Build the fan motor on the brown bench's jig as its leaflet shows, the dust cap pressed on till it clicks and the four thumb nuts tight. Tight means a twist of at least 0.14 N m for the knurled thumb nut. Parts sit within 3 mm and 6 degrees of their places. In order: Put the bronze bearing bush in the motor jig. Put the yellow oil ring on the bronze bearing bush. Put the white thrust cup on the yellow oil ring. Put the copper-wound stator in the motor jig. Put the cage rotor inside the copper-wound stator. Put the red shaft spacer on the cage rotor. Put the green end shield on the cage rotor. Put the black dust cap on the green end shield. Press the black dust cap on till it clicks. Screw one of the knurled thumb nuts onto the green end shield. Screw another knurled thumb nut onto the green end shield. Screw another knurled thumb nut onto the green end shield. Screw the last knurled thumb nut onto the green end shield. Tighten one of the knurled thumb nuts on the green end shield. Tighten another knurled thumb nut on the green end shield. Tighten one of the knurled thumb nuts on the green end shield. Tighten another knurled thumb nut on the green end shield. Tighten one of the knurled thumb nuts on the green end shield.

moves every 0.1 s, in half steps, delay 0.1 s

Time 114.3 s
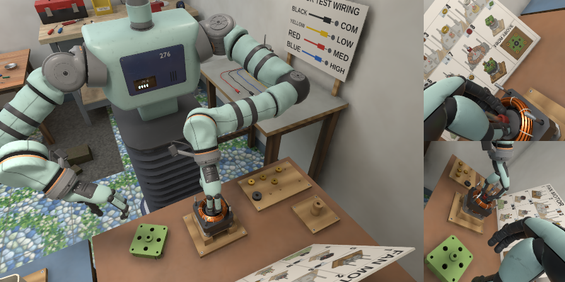C541 R437622332507600499599493492045t512511604i520569606m505568605e350606364 L493636346500600500471500596011t513473605i520451605m505449606e551589408

R534586518497506480500 L506402506t500502500i500497500m500498500
R526570512498504484500 L530414523t500504500i500496500m500495500
R516550509498504488500e521550548 L555438542i500496500
R509526507 L575466556
L587490564
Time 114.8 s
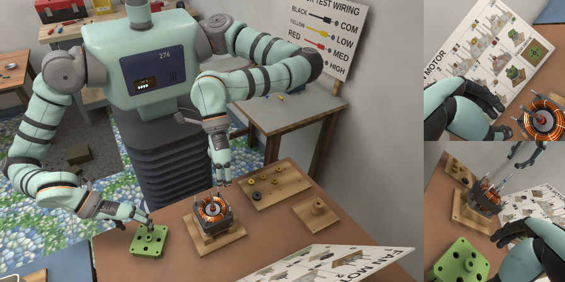C541 R446643336523597497596476487065t512500604i520578605m505578605e356627379 L502614352500600499471501596020t513477605i520445605m505444606e558575411

L593498569
L593498569
L592498567
L590498567
L588498568
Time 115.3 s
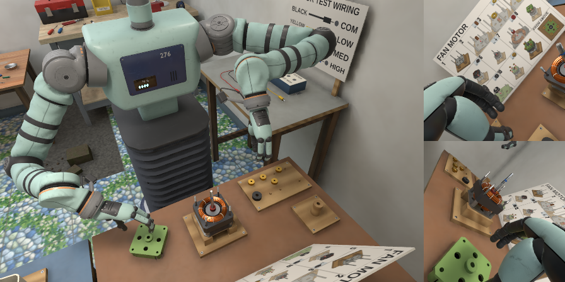C541 R446643336523597497596476487065t512500604i520578605m505578605e357628380 L524613368499600499471501596021t513478605i520445605m505444606e575572440

L584496563
L567496550
L547498536
L524498519
L506498506
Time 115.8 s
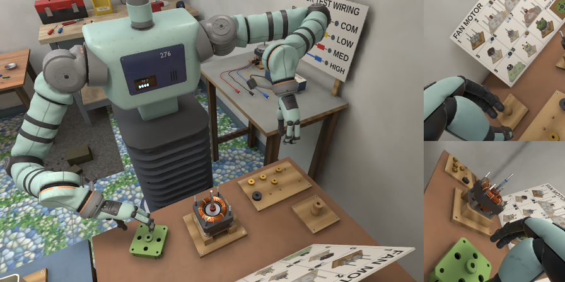C541 R446643336523597496596477487065t512500604i520578605m505578605e357628380 L544613383500600499471501596021t513478605i520445605m505444606e579564468

hold
hold
hold
hold
L497496503
hold
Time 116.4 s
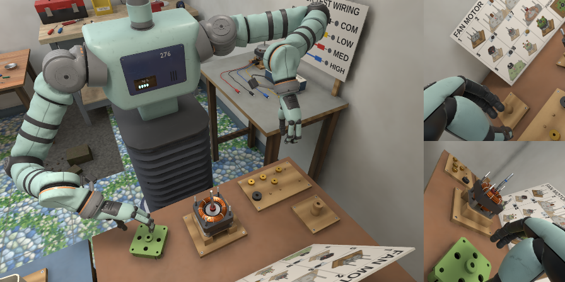C541 R446643336523597497596477487065t512500604i520578605m505578605e357628380 L545613384500600500471500596021t513478605i520445605m505444606e579563470

L498498501
L498498501
hold
hold
Re487484488
Re463448469
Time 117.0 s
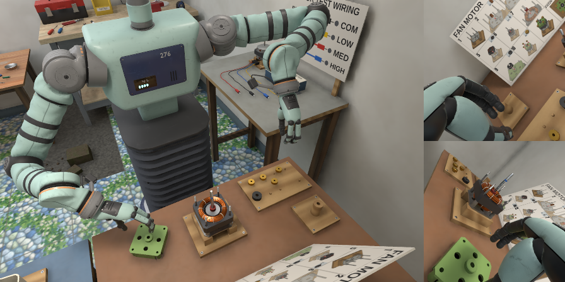C541 R446643336523597497596477487065t512500604i520578605m505578605e357628380 L545613384500600500471500596021t513478605i520445605m505444606e579564470

Re452420456
Re457410452
R499498503e468408452
Re479410454
Re490412459
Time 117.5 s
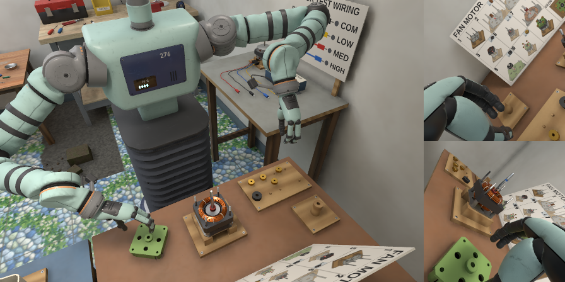C541 R446644336523597496596477487065t512500604i520578605m505578605e347608369 L545613384500600500471500596021t513478605i520445605m505444606e579564469

Re497416463
Re505422466
Re509432471
R498496501e508456482
hold
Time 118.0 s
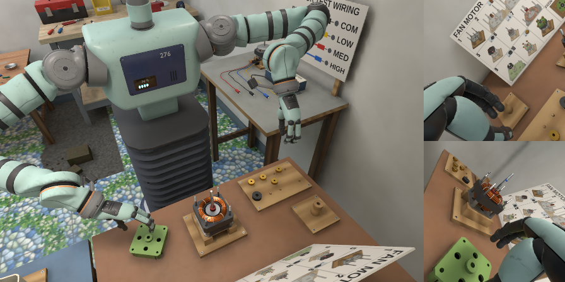C541 R446643336523597496596477487065t512500604i520578605m505578605e346586359 L545613384500600500471500596021t513478605i520445605m505444606e579564470

hold
R501514502
R501530502
R501538502499500498500
R501542502
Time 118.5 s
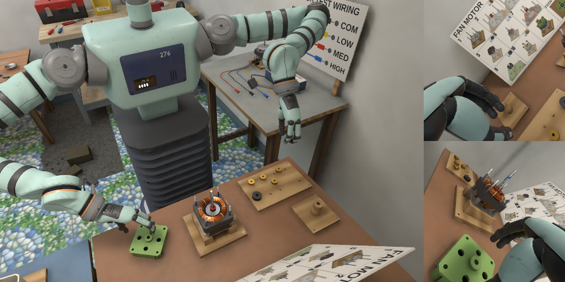C541 R446647336523597497596477487065t512500604i520578605m505578605e347586358 L545613384500600500471500596021t513478605i520445605m505444606e579563470

R499538503
R499528503
R499512503
hold
hold
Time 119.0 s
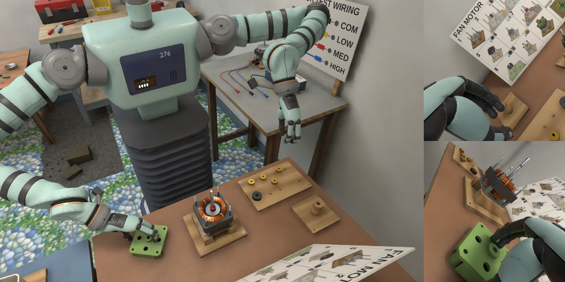C541 R446656336524597496596476487065t512500604i520578605m505578605e348592359 L545613384500600500471500596021t513478605i520445605m505444606e579563470

Rt500504500i500498500m500497500
Rt500507500i500496500m500495500
Ri500496500
Rt500506500i500495500m500495500
Rt500505500i500495500m500495500
Rt500505500i500495500m500495500
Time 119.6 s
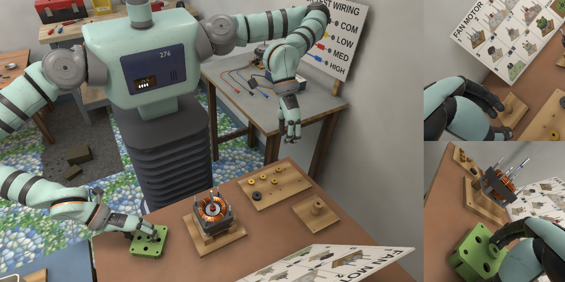C541 R446656336524597496596476487053t513508604i520573605m505574605e348592359 L545613384500600500471500596021t513478605i520445605m505444606e579563470

Rt500500501i500495500m500495500
Ri500501500m500495500
Rt500501500i499500500m500499500
Rt501509499i499498499m500498499
Rt501515498i499493499m500495499
Rt501518498i499491500m500492499
hold
Rt501517498i499491500m500490499
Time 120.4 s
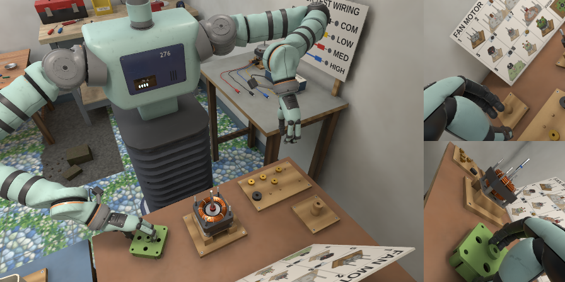C541 R446656336524597496596476487048t513511605i520569606m505572605e348592359 L545613384500600500471500596021t513478605i520445605m505444606e579563470

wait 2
R500496500
R498480501
R499460503
R501452502
R501454502
R501472502
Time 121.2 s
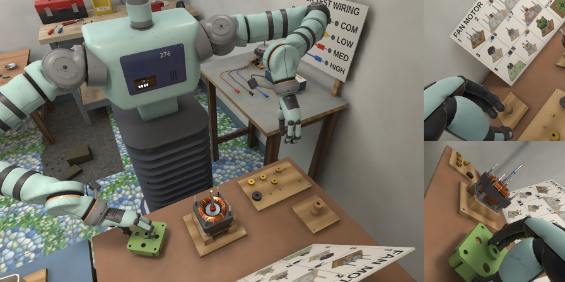C541 R446649336524597496596476487047t513510605i520569606m505571605e347588359 L545613384500600500471500596021t513478605i520445605m505444606e579563470

R501488502
hold
hold
R499474503
R501446502500502500500
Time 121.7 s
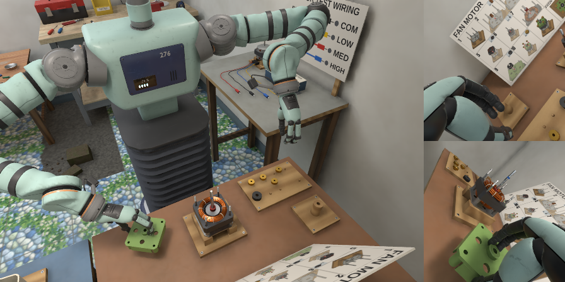C541 R446646336524597496596476487047t513510605i520569606m505571605e347586359 L545613384500600500471500596021t513478605i520445605m505444606e579563470

R515428505500510500500
R529420511500518500500
R542428517500528500500
R552440520500534500500
R555444518500538500500
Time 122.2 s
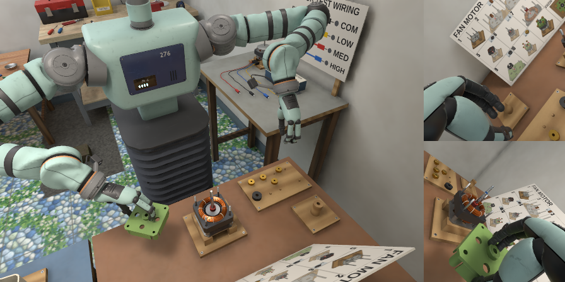C541 R452629338522597493594477474047t513510605i520568606m505571605e348581357 L545613384500600500471500596021t513478605i520445605m505444606e579563470

R555446518499538498500
R556448520501538497500
R557450522501538497500
R559458523500538500500
R562468524500538500500
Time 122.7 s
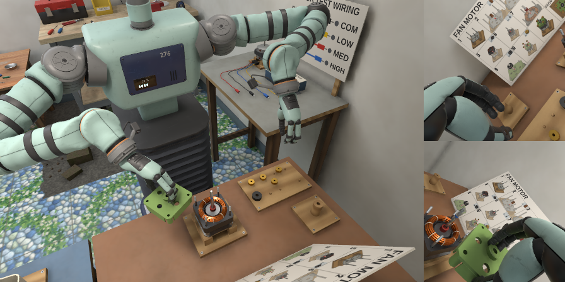C541 R467615342520597486578476442047t513510605i520568606m505571605e368588346 L545613384500600500471500596021t513478605i520445605m505444606e579563469

R566480525500538500500
R570492524500536500500
R570500524498536501500
R564506524499532503500t500517497e617490505
R541520519500522500500
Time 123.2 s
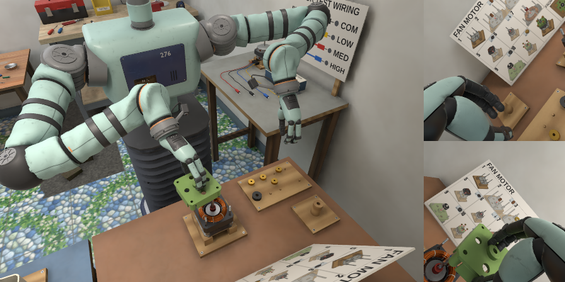C541 R484610347515597481555476420047t513510605i520568606m505571605e403588340 L545613384500600500471500596021t513478605i520445605m505444606e579563470

R517530511500510500500
R499520504
R494506502
hold
hold
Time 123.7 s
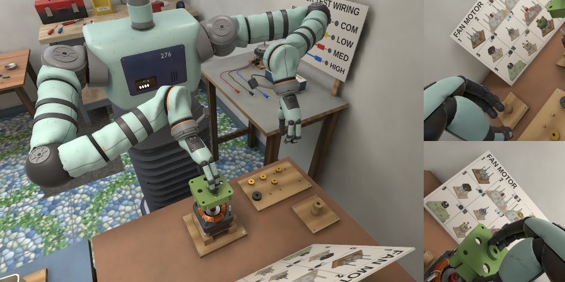C541 R491616350511597478544476414046t512511604i520568606m505571605e413590342 L545613384500600500471500596021t513478605i520445605m505444606e579564470

R499506504501502497500
R499516504503502497500
R497520503
R496520501
R496520501
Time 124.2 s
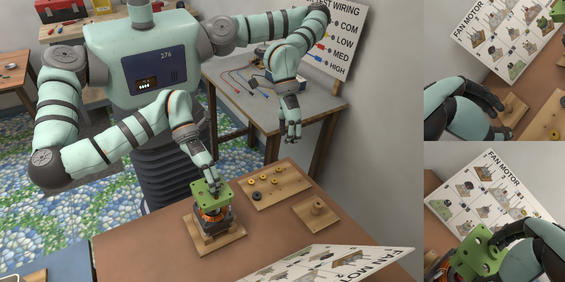C541 R492619350512597480543476413046t512511604i520568606m505571605e413592342 L545613384500600500471500596021t513478605i520445605m505444606e579564470

R496518501
R498508501
R498500501
hold
hold
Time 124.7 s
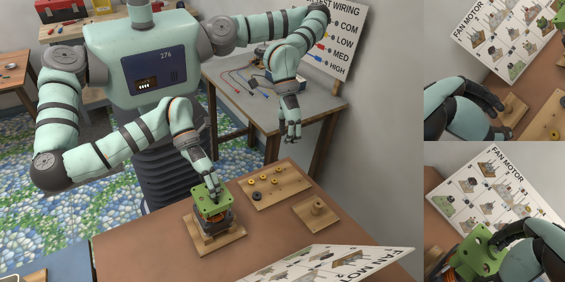C541 R492624350512597480543476413046t512511604i520568606m505571605e412595343 L545613384500600500471500596021t513478605i520445605m505444606e579564470

hold
hold
R496496501
hold
R496496501
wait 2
R496500501
R496506501
R498508501
R498508501
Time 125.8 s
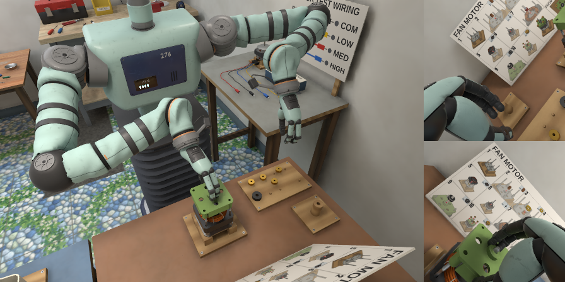C541 R491625350512597480543476413046t512511604i520568606m505571605e412595343 L545613384500600500471500596021t513478605i520445605m505444606e579564470

R496510501
R496510501
hold
R496498501
hold
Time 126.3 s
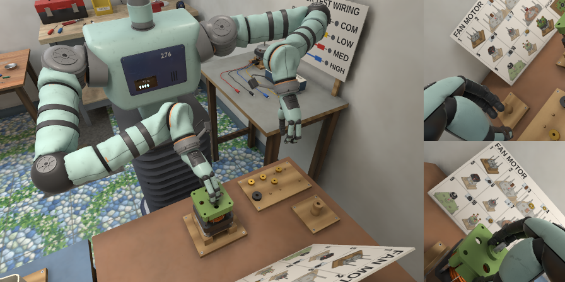C541 R492628350512597480543476413046t512511604i520568606m505571605e411597344 L545613384500600500471500596021t513478605i520445605m505444606e579564470

hold
R496504501
R496514501
R496518501
R496518501
R496516501
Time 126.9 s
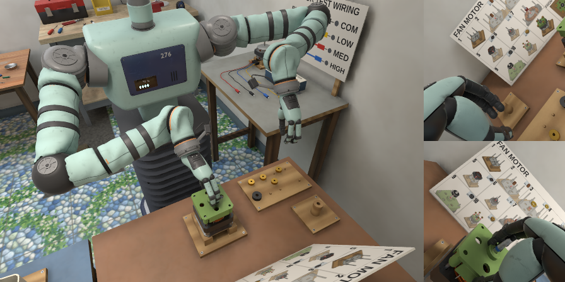C541 R491631350512597480543476413046t512511604i520568606m505571605e411599344 L545613384500600500471500596021t513478605i520445605m505444606e579564470

R496514501
R496508501
hold
hold
Rt502516497i499491498m500490498
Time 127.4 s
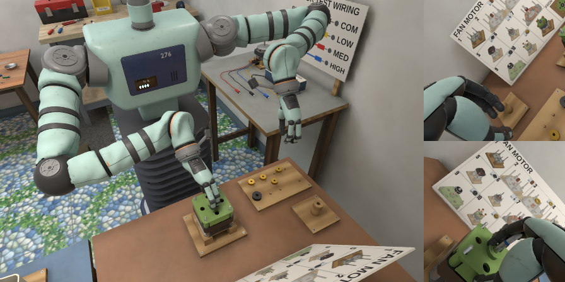C541 R491634350512597480543476413040t512515604i520566606m505569605e410600345 L545613384500600500471500596021t513478605i520445605m505444606e579564470

hold
Rt501507499i499496499m501496499 Lt500505500i500494501m500496500
Rt500499500i500501500m500501500 Lt500509500i500490501m500491500
Rt500499500i500502500m500502500 Li500491500
Rt500498500i500503500m500502500
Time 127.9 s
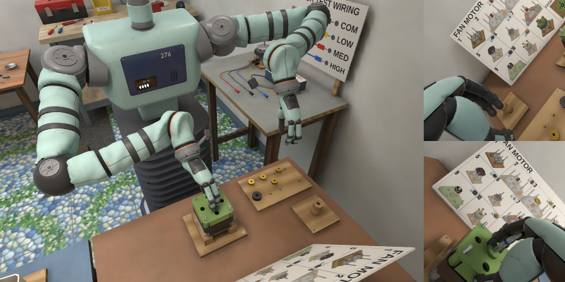C541 R491634350512597480543477413040t512515604i521566605m504568605e410600345 L545613384500600500471500596029t513481605i520440606m505440606e579564470

Rt500498500i499503500m500503500
Rt500497500i499504500m500503500
Rt500490500i499509500m501510500
Rt500489500i500511500m501511500
Ri500507500m501507500
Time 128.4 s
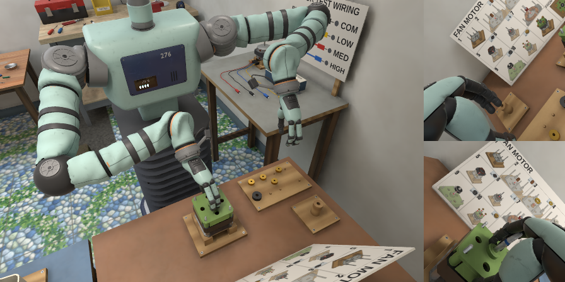C541 R491634350512597480543476413055t512508604i520574605m505576605e410600345 L545613384500600500471500596039t512486605i520435605m505435606e579564470

Ri500502500m500501500
Rm500498500
hold
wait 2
R498484501
R498460501e504478492
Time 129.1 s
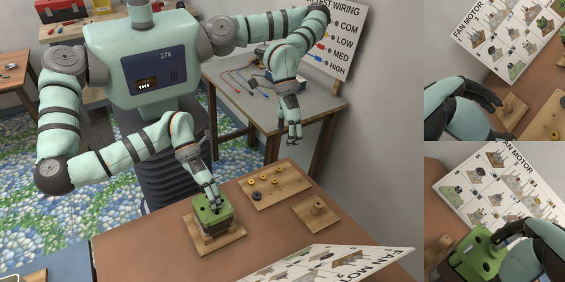C541 R491634350512597480543476413065t512501604i520578605m505579605e410600345 L545613384500600500471500596039t512486605i520435605m505435606e579564470

R496432501
R496408501502500499500
R479410495503492501500 L490506497
R446430486502476506500 L481520490500498500500
R418456474505462509500 L469540479500494500500
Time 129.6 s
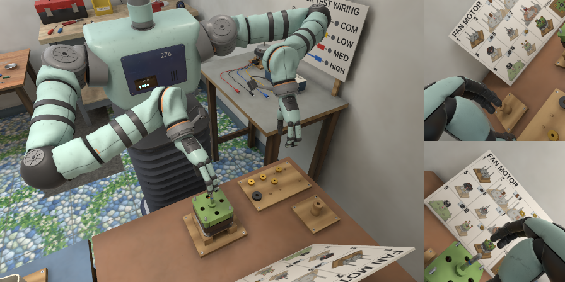C541 R490616350512597481545477414065t512501604i520578605m505579605e410591341 L545614384499600500471500596039t512486605i520435605m505435606e579564469

R400478466506454511500 L455558469500492500500
R395488463506450511500 L449568465500490500500
R394494466506448511500 L451572465499490498500
R395496468506448511500 L454574468499490498500
R395496468506448511500 L458576473500490500500
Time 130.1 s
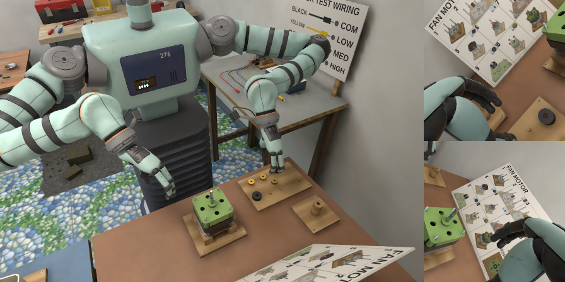C541 R462610340508599492582488444065t512501604i520578605m505579605e371585344 L533633374500600500463500593039t513486605i520435605m505435606e578582451

R396498465506448511500 L467568478498492501500
R398498465506450511500e422464556 L477552485
R412498468505456509500 L488530491499496498500
R432498476505466507500 L495512498
R457496486502480506500
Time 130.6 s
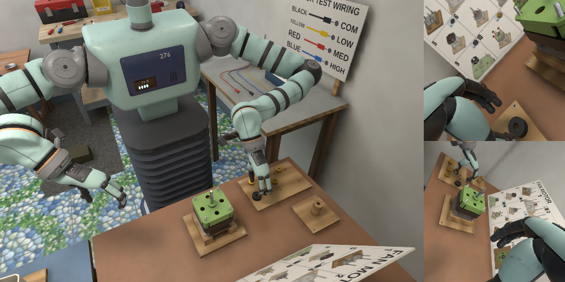C541 R436610332502600499599498486065t512501604i520578605m505579605e344575359 L526648369500600500458500591039t513486605i520435605m505435606e572597441

R482498496501492504500
hold
hold
hold
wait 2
R501498504 L503496501
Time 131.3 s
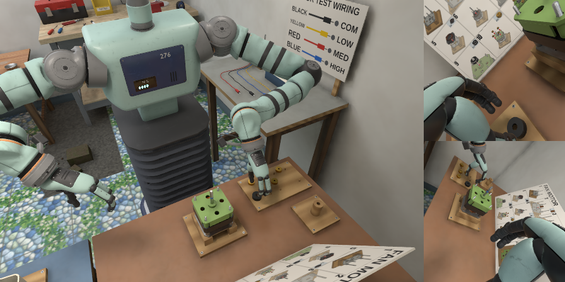C541 R432610330500600500600500492065t512501604i520578605m505579605e342573361 L526648369500600500458500591039t513486605i520435605m505435606e571597441

R503498503
hold
hold
hold
L501510502
L503524503
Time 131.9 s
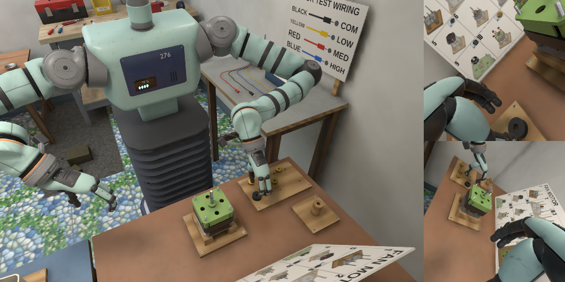C541 R432610331500600500600500492065t512501604i520578605m505579605e342573361 L526648369500600500458500591039t513486605i520435605m505435606e571597441

L503530503
L503532503
L501530502
L499522503
L499510503
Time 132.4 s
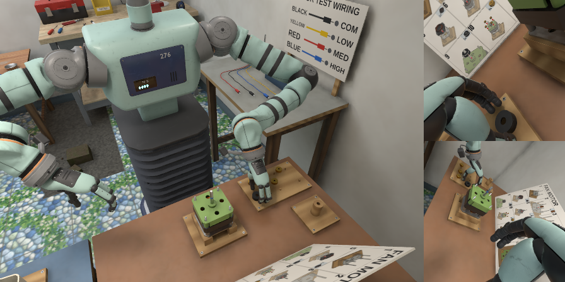C541 R432610331500600500600500492065t512501604i520578605m505579605e342573361 L527657369500600500458500591039t513486605i520435605m505435606e570602443

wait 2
Lt500495500i500503500m500503500
L502498499t500493500i500505500m500506500
Lt500493500
Lt500494500i500505500m500506500
Lt500495500i500505500m500506500
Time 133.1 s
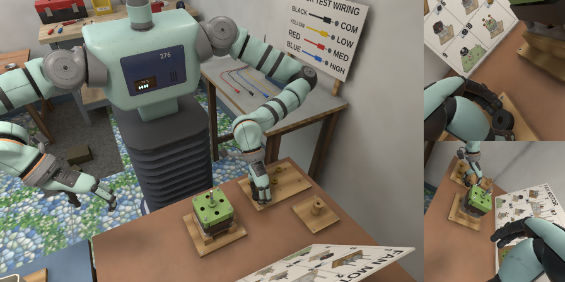C541 R432610331500600500600500492065t512501604i520578605m505579605e342573361 L527658369500600500458500591030t513481605i520439605m505439606e570603443

Lt500495500i500505500m500506500
L501496504t500499500i499500500m500501500
L501494504t500495499i499501500m500502499
L501492502t501490497i499503499m500503498
L501488502t501488497i499505499m500505498
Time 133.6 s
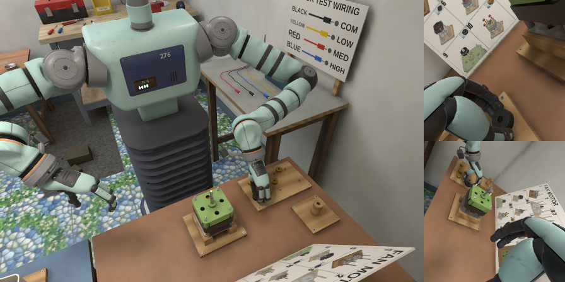C541 R432610331500600500600500492065t512501604i520578605m505579605e342573361 L527658369500600500458500591025t513479605i520441605m505442606e570602443

L499482503t501489497m500506498
L499476503t501489497i499507499m500507498
L501472502
L501470502
L501476502
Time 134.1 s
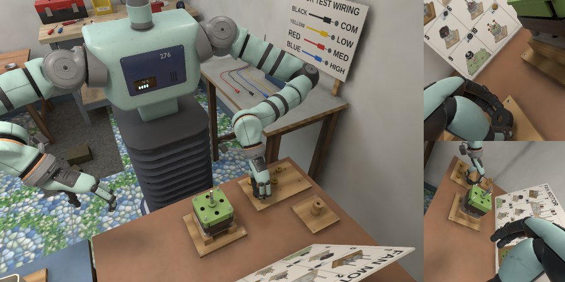C541 R432610331500600500600500492065t512501604i520578605m505579605e342573361 L527653369500600500458500591022t513477605i520442606m505443605e571600442

L499484503
L499490503
hold
L501498502
hold
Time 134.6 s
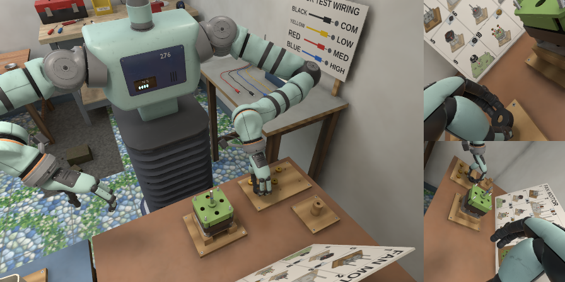C541 R432610331500600500600500492065t512501604i520578605m505579605e342573361 L527649369500600500458500591022t513477605i520442606m505443605e571598442

L501494502
L498476501
L492454496500502500500
L478436487500504500500
L465428481500506500500
L460426476500506500500
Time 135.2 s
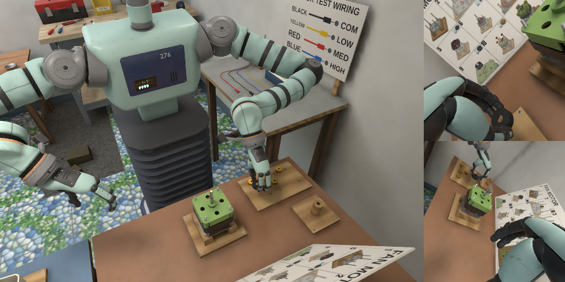C541 R432610331500600500600500492065t512501604i520578605m505579605e342573361 L525641367500600500459500591022t513477605i520442606m505443605e571594439

L457424475501506502500
L457426475501508502500t500489497
L454430474500508500500
L445440467498508501500
L437454461498508501500
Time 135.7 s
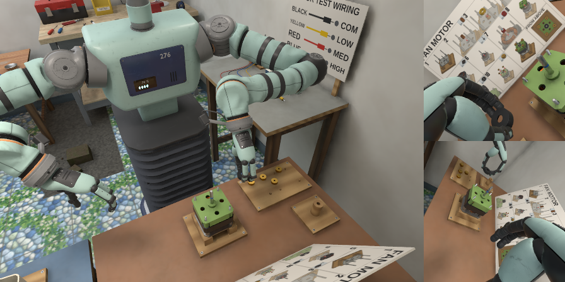C541 R432610330500600500600500492065t512501604i520578605m505579605e342573361 L513621360500600500465499594022t513477605i520443606m505443605e567584424

L431474457500506500500
L431492457500506500500
L445504467498506501500
L463510481
L483508493498502501500
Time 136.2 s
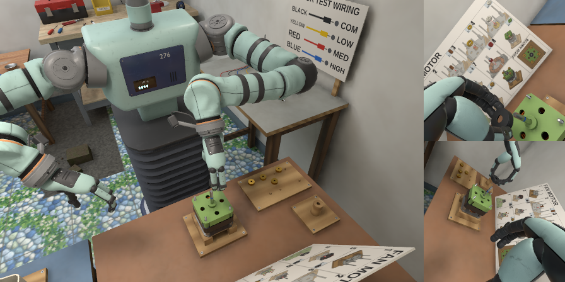C541 R432610330500600500600500492065t512501604i520578605m505579605e342573361 L495616348500600501471499596022t512477604i520443606m505443605e553581407

hold
hold
hold
L504506501
L508516499
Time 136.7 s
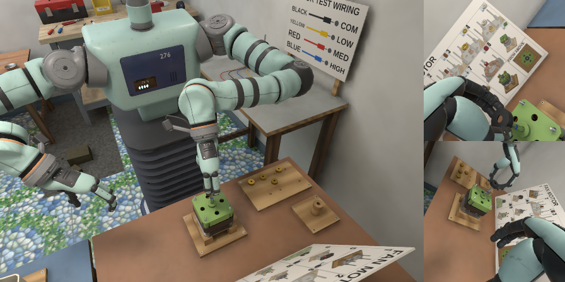C541 R432610331500600500600500492065t512501604i520578605m505579605e342573361 L493617347500600500472500596022t512477604i520443606m505443605e551582406

L506520500
L503518501
L501510504
hold
hold
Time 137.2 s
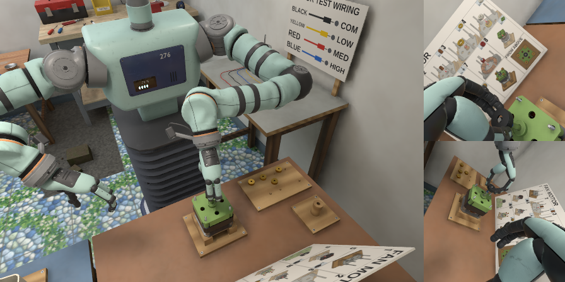C541 R432610330500600500600500492065t512501604i520578605m505579605e342573361 L494622346500600500472500596022t512477604i520443606m505443605e552585407

L501510502
L501526502
L501532504
L501534504
L501528504
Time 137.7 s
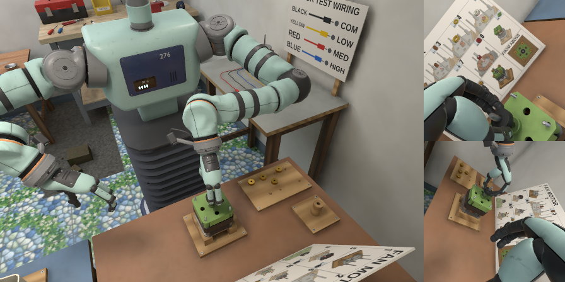C541 R432610330500600500600500492065t512501604i520578605m505579605e342573361 L494627346500600500472500596022t512477604i520443606m505443605e552589408

L501522504
L501510502
hold
hold
Lt500492498i500504499m500504499
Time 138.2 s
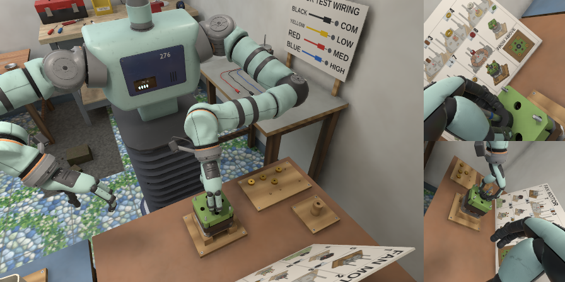C541 R432610330500600500600500492065t512501604i520578605m505579605e342573361 L494633346500600500472500596022t512478604i520443606m505443605e551592409

Lt500497500i500501500m500501500
Lt500501500i500499500m500499500
Lt500501500i500498500m500499500
Lt500502500i500498500m500498500
Lt500502500i500497500m500497500
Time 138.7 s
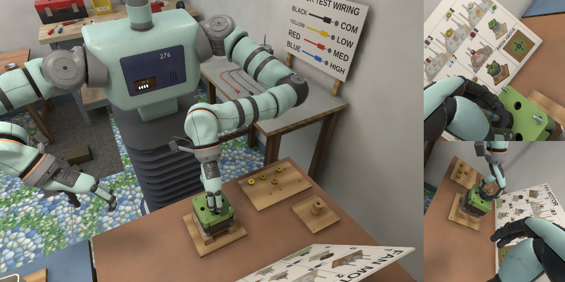C541 R432610330500600500600500492065t512501604i520578605m505579605e342573361 L494633346500600500472500596026t512480605i520441606m505442606e551592409

Lt500504500i500496500m500495500
Lm500497500
hold
Lt501501500
Li500501500
hold
L501496504
L501488504
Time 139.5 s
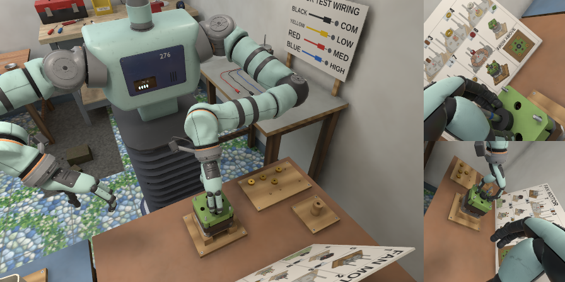C541 R432610330500600500600500492065t512501604i520578605m505579605e342573361 L494633346500600500472500596033t513483605i520438606m505438606e551592409

L501480502
L499478503
L499478503
hold
hold
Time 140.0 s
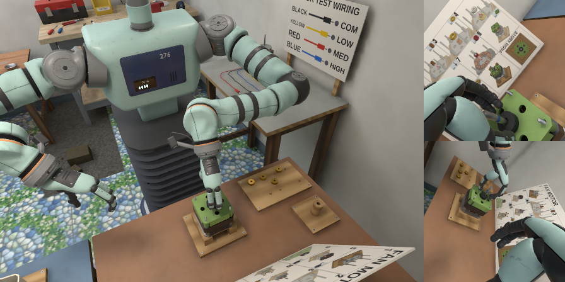C541 R432610330500600500600500492065t512501604i520578605m505579605e342573361 L494629346500600500472500596033t513483605i520438606m505438606e551590408

hold
Lt500494500i500507500m500507500
Lt500489500m500511500
Lt500494500i500507500m500506500
Lt500495499i500506499m500506499
Lt500497499
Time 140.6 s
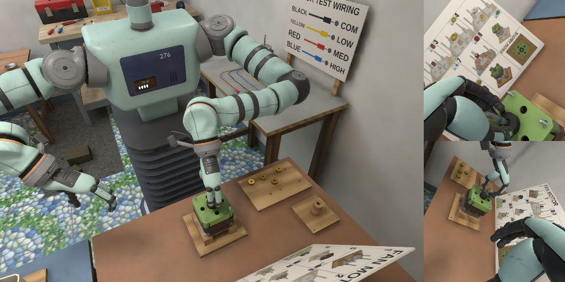C541 R432610330500600500600500492065t512501604i520578605m505579605e342573361 L494628346500600500472500596020t513477605i520444606m505445606e551590408

Lt501486496i499508498m500508497
Lt500499500i499500500m500501500
Lt501491497i499505498m500505498
Lt502484493i498509497m500508496
Lt502482492
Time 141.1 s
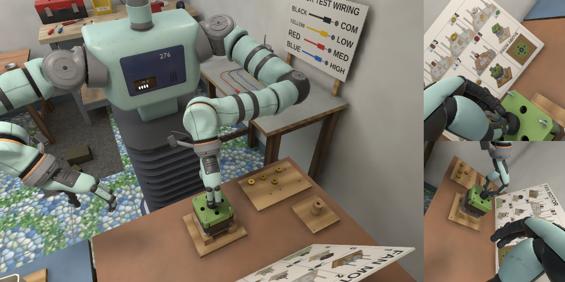C541 R432610330500600500600500492065t512501604i520578605m505579605e342573361 L494628346500600500472500596006t513469603i519451604m505451604e551590408

L501496502t501489496i499505499m500505498
Lt499498500i500501500m500501500
L501500502t499501501i501499501m500500501
L501510502t498502501i501499501m500499501
L501518504t499503501i501498501m500498501
